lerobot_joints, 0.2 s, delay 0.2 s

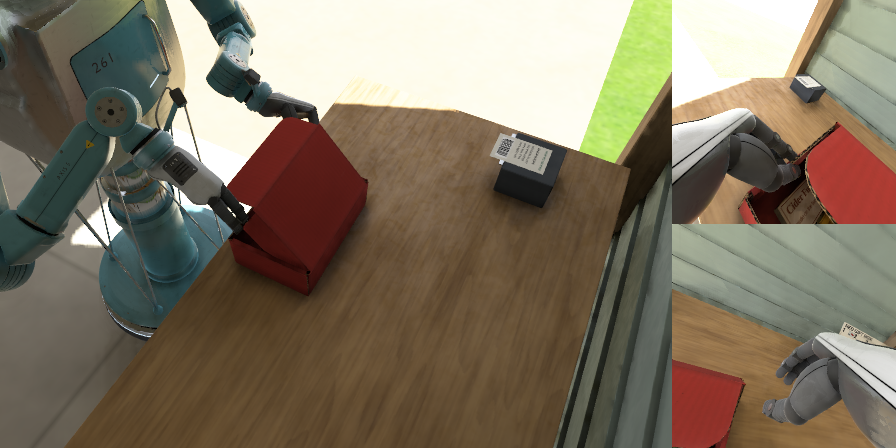R joints 48 42 -43 136 20 -101 81, 479 -185 1011, 26 18 -95, 92 -36 18, 34, tips 15 22 125, 21 71 126, 4 71 125. L joints 19 22 -51 121 -26 -82 143, 484 90 899, 70 -53 -48, -47 -85 25, 0, tips 17 -37 124, 23 -54 127, 4 -50 123. Torso joints 313. Base. Camera 854 -567 1689, -26 52 -81, 90 43 0
{"right_j1.pos": 47.7, "right_j2.pos": 41.7, "right_j3.pos": -43.4, "right_j4.pos": 135.9, "right_j5.pos": 20.1, "right_j6.pos": -101.5, "right_j7.pos": 80.6, "right_grip.pos": 35, "right_thumb_x.pos": 15.0, "right_thumb_y.pos": 22.4, "right_thumb_z.pos": 124.7, "right_index_x.pos": 21.0, "right_index_y.pos": 71.0, "right_index_z.pos": 125.6, "right_middle_x.pos": 4.2, "right_middle_y.pos": 71.2, "right_middle_z.pos": 125.5, "left_j1.pos": 19.2, "left_j2.pos": 21.6, "left_j3.pos": -50.5, "left_j4.pos": 121.4, "left_j5.pos": -25.9, "left_j6.pos": -81.8, "left_j7.pos": 143.1, "left_grip.pos": 0, "left_thumb_x.pos": 17.3, "left_thumb_y.pos": -37.1, "left_thumb_z.pos": 123.7, "left_index_x.pos": 23.0, "left_index_y.pos": -54.1, "left_index_z.pos": 126.8, "left_middle_x.pos": 4.2, "left_middle_y.pos": -50.1, "left_middle_z.pos": 123.1, "t1.pos": 312.7, "forward.pos": 0.0, "left.pos": 0.0, "turn_left.pos": 0.0}

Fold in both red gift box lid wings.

{"right_j1.pos": 57.4, "right_j2.pos": 33.0, "right_j3.pos": -54.3, "right_j4.pos": 134.4, "right_j5.pos": 14.7, "right_j6.pos": -107.5, "right_j7.pos": 73.3, "right_grip.pos": 36, "right_thumb_x.pos": 15.0, "right_thumb_y.pos": 22.0, "right_thumb_z.pos": 124.7, "right_index_x.pos": 21.0, "right_index_y.pos": 70.9, "right_index_z.pos": 125.6, "right_middle_x.pos": 4.2, "right_middle_y.pos": 71.2, "right_middle_z.pos": 125.4, "left_j1.pos": 19.3, "left_j2.pos": 21.8, "left_j3.pos": -50.4, "left_j4.pos": 121.4, "left_j5.pos": -25.1, "left_j6.pos": -81.5, "left_j7.pos": 142.9, "left_grip.pos": 0, "left_thumb_x.pos": 19.7, "left_thumb_y.pos": -48.1, "left_thumb_z.pos": 120.4, "left_index_x.pos": 20.2, "left_index_y.pos": -39.3, "left_index_z.pos": 121.4, "left_middle_x.pos": 4.2, "left_middle_y.pos": -50.1, "left_middle_z.pos": 123.0, "t1.pos": 312.0, "forward.pos": 0.1, "left.pos": 0.1, "turn_left.pos": 0.0}
